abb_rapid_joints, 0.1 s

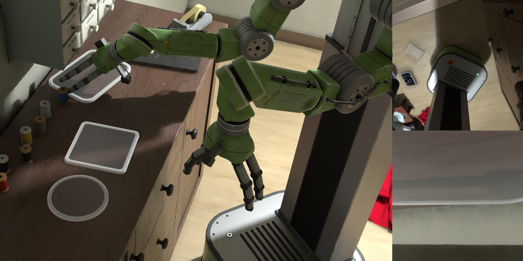R joints 19 -4 11 90 128 74 115, 510 -463 22, 37 -62 -69, 85 52 0, 126, tips 19 -95 133, 18 94 134, -18 92 134, -18 -92 134. L joints 6 -13 96 35 107 163 -143, 498 240 232, 0 0 -100, 43 -91 0, 126, tips 18 74 147, 18 -74 147, -18 -74 147, -18 74 147. Torso joints 736. Camera 1053 946 1170, -41 -62 -67, -87 49 9
T_ROB_R: MoveAbsJ [18.5,-3.7,11.1,90.0,127.9,74.1,115.2], vmax, fine, tool0;
T_ROB_R: g_MoveTo 126.1;
T_ROB_R: Set_thumb [18.5,-94.5,133.3];
T_ROB_R: Set_index [18.4,93.9,133.6];
T_ROB_R: Set_middle [-18.4,92.3,134.3];
T_ROB_R: Set_ring [-18.4,-92.4,134.3];
T_ROB_L: MoveAbsJ [5.6,-13.3,96.3,34.7,107.0,162.5,-143.4], vmax, fine, tool0;
T_ROB_L: g_MoveTo 126.1;
T_ROB_L: Set_thumb [18.4,74.0,146.6];
T_ROB_L: Set_index [18.4,-74.0,146.6];
T_ROB_L: Set_middle [-18.4,-74.0,146.6];
T_ROB_L: Set_ring [-18.4,74.1,146.5];
Set_torso [736.0];

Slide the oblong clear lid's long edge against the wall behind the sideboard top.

T_ROB_R: MoveAbsJ [21.5,-4.3,10.8,90.1,133.2,69.4,110.8], vmax, fine, tool0;
T_ROB_R: Set_thumb [19.5,-88.8,136.8];
T_ROB_R: Set_index [18.4,92.8,134.2];
T_ROB_R: Set_middle [-18.4,93.3,133.8];
T_ROB_R: Set_ring [-18.4,-93.3,133.8];
T_ROB_L: MoveAbsJ [5.5,-13.2,96.4,34.5,106.9,162.6,-143.3], vmax, fine, tool0;
T_ROB_L: Set_index [18.4,-74.1,146.5];
T_ROB_L: Set_middle [-18.4,-74.1,146.5];
